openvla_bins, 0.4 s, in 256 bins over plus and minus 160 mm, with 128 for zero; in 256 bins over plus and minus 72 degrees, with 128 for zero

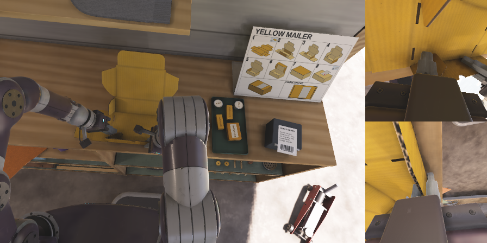R -134 90 839, -48 24 84, -6 95 -31, 7. L -276 42 835, 39 36 85, 92 -11 -38, 0. Base. Camera 844, 8 -37 -93

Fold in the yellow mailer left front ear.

128 128 128 128 128 128 14 139 131 117 131 131 136 1 128 128 128
